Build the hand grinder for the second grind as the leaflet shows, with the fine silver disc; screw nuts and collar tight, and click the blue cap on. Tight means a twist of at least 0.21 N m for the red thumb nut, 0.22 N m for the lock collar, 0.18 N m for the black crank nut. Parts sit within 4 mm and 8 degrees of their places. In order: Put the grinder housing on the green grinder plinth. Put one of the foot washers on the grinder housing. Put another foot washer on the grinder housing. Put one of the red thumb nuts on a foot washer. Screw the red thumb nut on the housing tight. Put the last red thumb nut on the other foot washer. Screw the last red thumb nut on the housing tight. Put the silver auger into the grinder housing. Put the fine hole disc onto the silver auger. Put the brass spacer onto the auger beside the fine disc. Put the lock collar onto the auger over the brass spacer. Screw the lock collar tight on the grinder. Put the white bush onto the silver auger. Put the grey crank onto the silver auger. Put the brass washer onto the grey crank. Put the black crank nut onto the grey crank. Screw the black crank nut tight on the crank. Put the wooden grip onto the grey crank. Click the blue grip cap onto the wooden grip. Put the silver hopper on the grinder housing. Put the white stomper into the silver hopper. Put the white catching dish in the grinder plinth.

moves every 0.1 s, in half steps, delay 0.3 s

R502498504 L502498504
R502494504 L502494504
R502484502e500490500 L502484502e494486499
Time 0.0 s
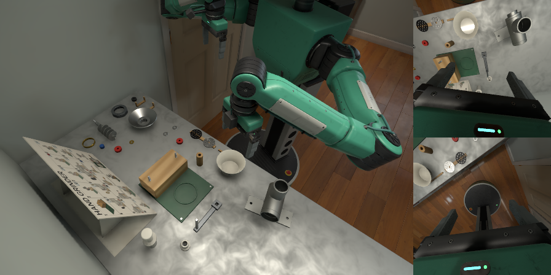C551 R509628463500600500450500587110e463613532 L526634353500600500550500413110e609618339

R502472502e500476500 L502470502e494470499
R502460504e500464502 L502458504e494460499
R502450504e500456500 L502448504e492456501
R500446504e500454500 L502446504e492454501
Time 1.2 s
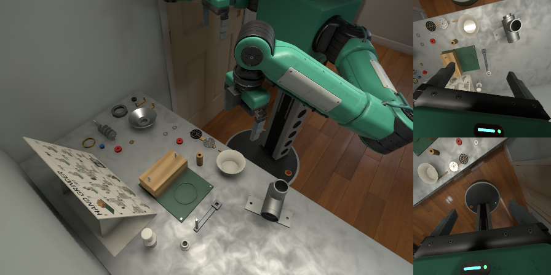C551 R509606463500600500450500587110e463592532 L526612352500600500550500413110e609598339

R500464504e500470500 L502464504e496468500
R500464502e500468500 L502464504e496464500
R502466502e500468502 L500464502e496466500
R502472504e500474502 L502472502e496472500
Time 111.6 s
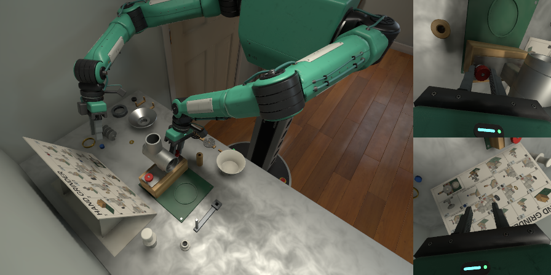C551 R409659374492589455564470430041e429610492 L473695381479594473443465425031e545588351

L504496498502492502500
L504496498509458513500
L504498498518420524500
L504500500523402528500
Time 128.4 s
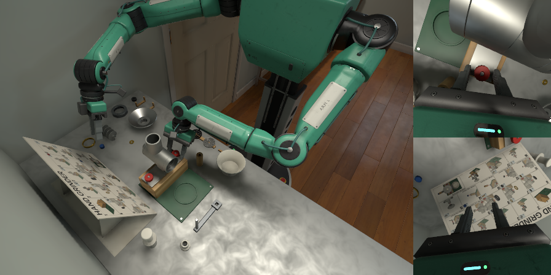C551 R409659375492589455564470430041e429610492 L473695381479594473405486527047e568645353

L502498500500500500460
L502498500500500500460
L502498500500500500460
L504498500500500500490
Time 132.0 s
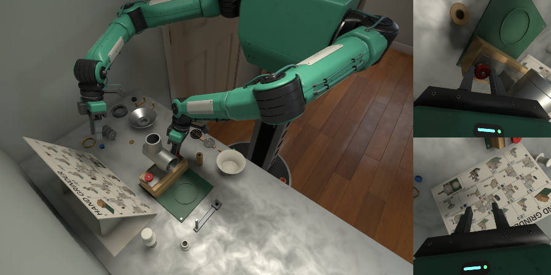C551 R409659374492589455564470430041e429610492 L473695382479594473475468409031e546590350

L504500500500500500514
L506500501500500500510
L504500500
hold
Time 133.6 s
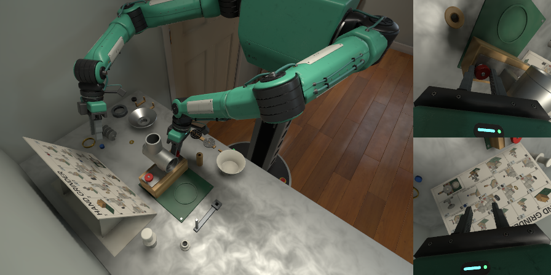C551 R409659375492589455564470430041e429610492 L473695382479594473462466414032e546589351

L504500500500504500515
L504500500500504500509
hold
L502498498498500500500
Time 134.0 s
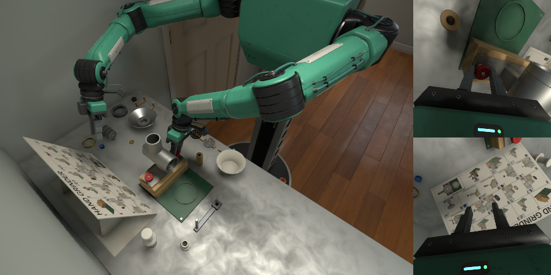C551 R409659375492589455564470430041e429610492 L473695382479594473459466415041e545589351

hold
hold
L507474507
L513452513502496502500
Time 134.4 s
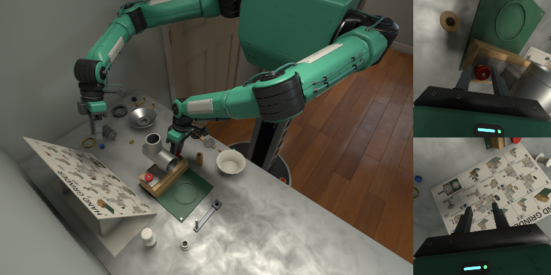C551 R409659375492589455564470430041e429610492 L473695382479594473459466416041e545589351

L519440514505478509500
L525440509513456515500
L537450496518436522500
L548462479522422526500
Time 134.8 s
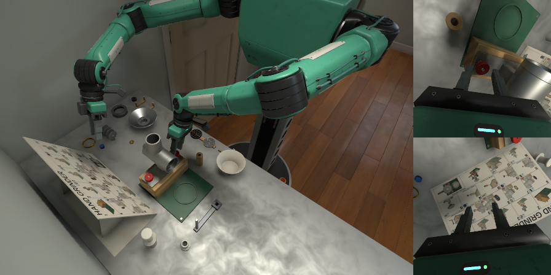C551 R409659374492589455564470430041e429610492 L475687384478594473465466412041e547583349

L562468466524416526500e565508436
L573468457526414527500
L583470450527414529500
L588472444527414529500
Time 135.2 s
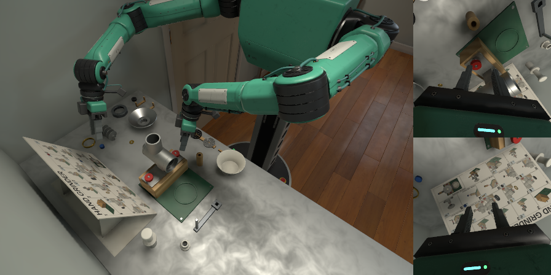C551 R409659375492589455564470430041e429610492 L485678380475593474522479405041e557581338

L594476439528412527500
L599478437530412525500
L601476434530414525500
L606474428530414527500
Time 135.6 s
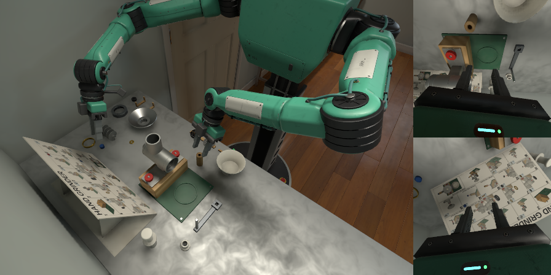C551 R409659374492589455564470430041e429610492 L503672368472593476577507437041e581584323

L604472428530414527500
L604472428532414525500e666514486
L603474430534414523500e665508502
L603476432534414523500e667508516
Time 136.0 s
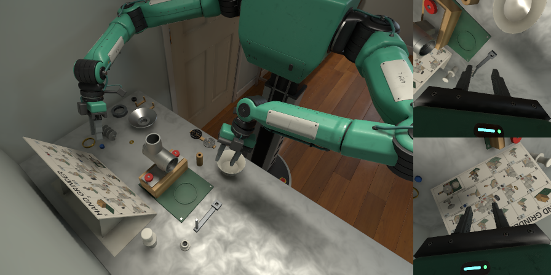C551 R409659374492589455564470430041e429610492 L525666353468592478594533499041e615590313

L601478432534414523500
L599478433534416523500
L593478437536416524500
L585478436536416524500
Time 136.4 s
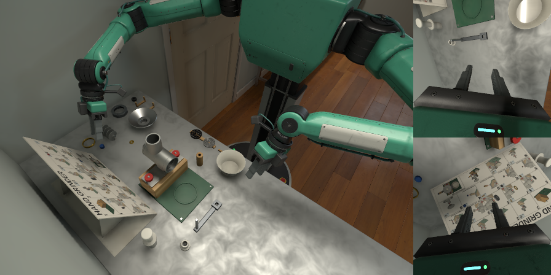C551 R410659374492589455564470430041e429609492 L547661338465591480566540564041e651592317

L578480441536416522500
L571482449538416522500
L564486458540416522500
L554488465538420520500
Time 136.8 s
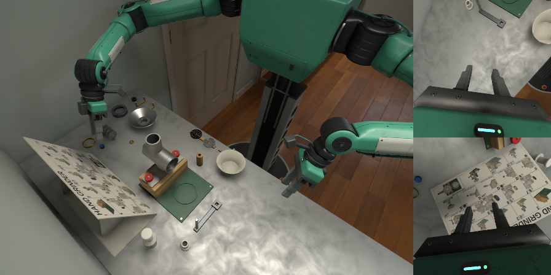C551 R410659374492589455564470430041e429609492 L566657324461590481507524597041e679591329

L536492477532430517500
L519494488527444515500
L508496497515468508500
L502498500506488503500
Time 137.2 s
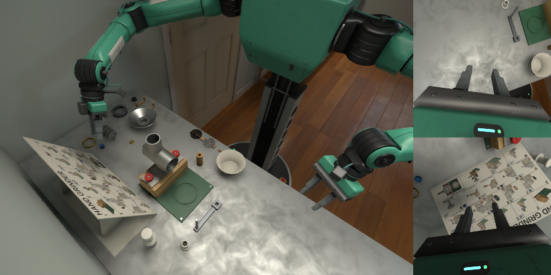C551 R410659374492589455564470430041e429609492 L577654316458589483450493586041e691590339

hold
hold
hold
hold
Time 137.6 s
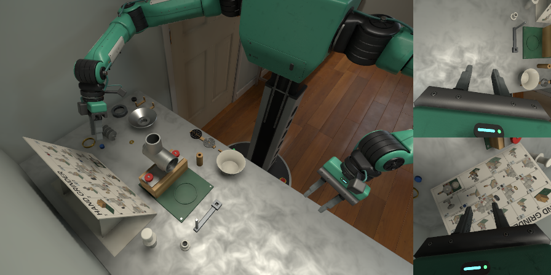C551 R410659374492589455564470430041e429609492 L578654316457589483438485577041e692590340

L500498504
L499498506
hold
hold
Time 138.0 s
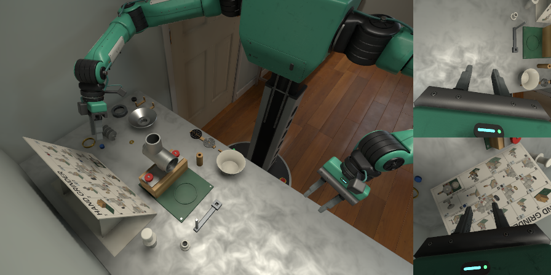C551 R410659374492589455564470430041e429609492 L578654316457589483438485577041e692590340

hold
B500504500
B500517500
B500532500
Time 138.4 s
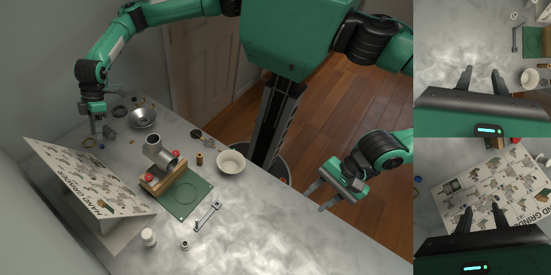C551 R410659374492589455564470430041e429609492 L578654316457589483438485577041e692590340

B500540500
B501537500
B501526500
hold
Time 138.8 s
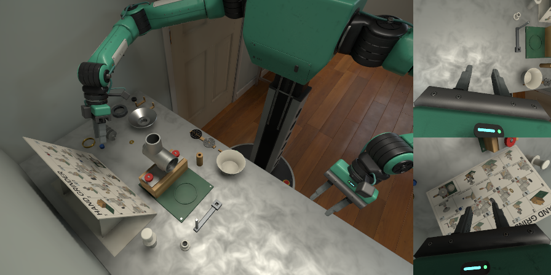C551 R418659368492589454564469430041e437609484 L586654309458589483438485577041e701590333

hold
hold
hold
hold
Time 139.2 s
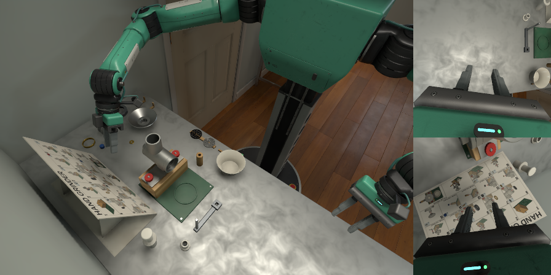C551 R425659362492589455564470429041e443609480 L593655303457589483438484577041e706590328

hold
hold
hold
hold
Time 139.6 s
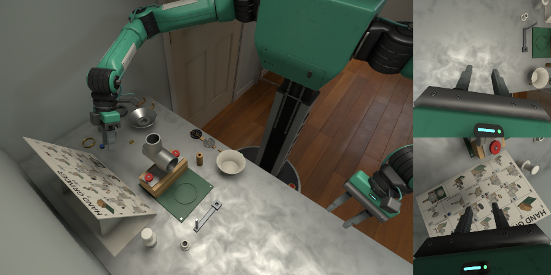C551 R424659363492589455564470430041e442609480 L592654305457589483438485577041e706590329

R487512529500504498500
R477524552503510494508
R464536577510534483500
R457546594517558472507
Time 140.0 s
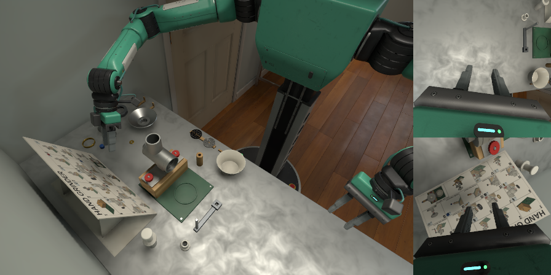C551 R422660365492589455563470429041e442610482 L591654305457589483438485577041e706590329

R450554604521574468500
R447556607525580468506
R449556606527582472500
R450554604526584476504
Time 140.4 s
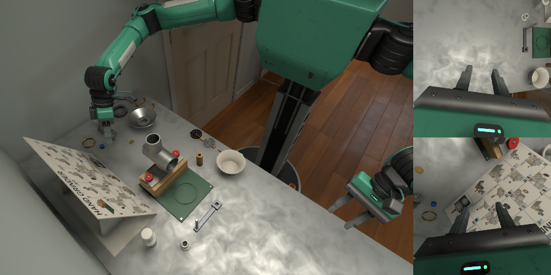C551 R413670383494594468526470408056e443610491 L592654305457589483438485577041e706590329

R452556604526582482500
R454560604525578488500
R459566588519556494500
R465570569512532497500
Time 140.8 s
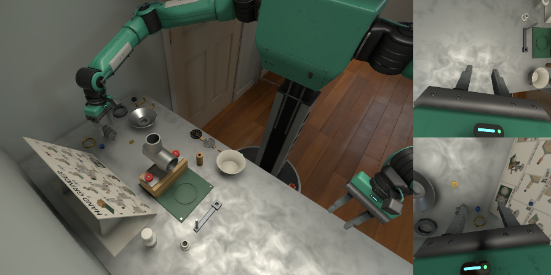C551 R402682406498599489463490408066e444611494 L591654305457589483438485577041e706590329

R480562540e503514490
R494546516502502500500
R500522502
hold
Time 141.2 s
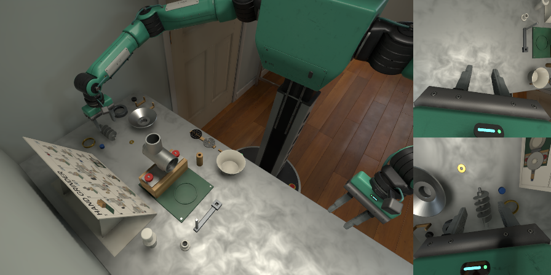C551 R394697421500600500438500422066e445615495 L591654305457589483438485577041e706590329

hold
hold
hold
hold
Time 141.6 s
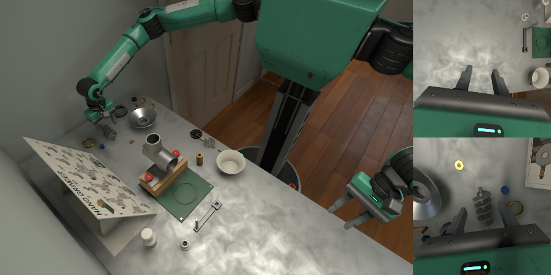C551 R394700421500600500438500421066e445616494 L591654305457589483438485577041e706590329

R500498502
hold
R500498502
hold
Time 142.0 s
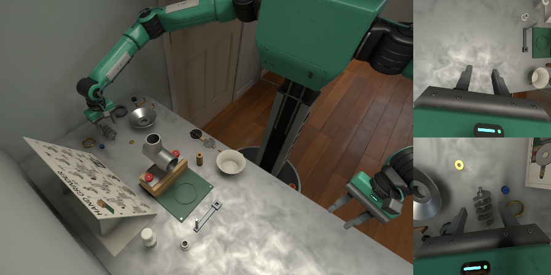C551 R394700421500600500438500421066e445616494 L591654305457589483438485577041e706590329

hold
hold
R504520498
R508544497500502500500
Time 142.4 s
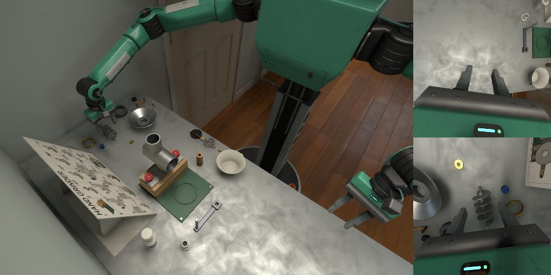C551 R394700421500600500438500421066e445616493 L591654305457589483438485577041e706590329

R510556497
R506554497
R504546500
R504536500
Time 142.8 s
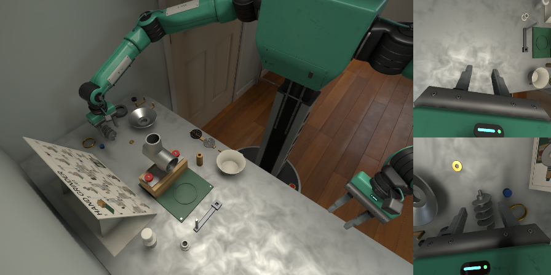C551 R395708420500600500437500422066e446619491 L591654305457589483438485577041e706590329

R502518502
hold
hold
R502498502500500500460
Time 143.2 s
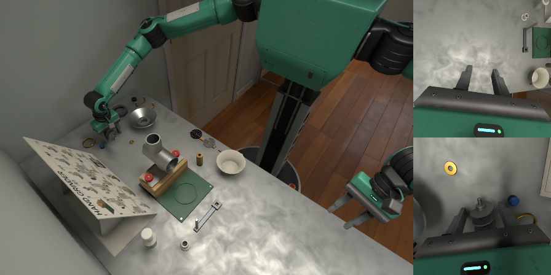C551 R395716420500600500437500422066e447623488 L591654305457589483438485577041e706590329

R502498502500500500460
R502498500500500500460
R502498500500500500490
R502498500500500500490
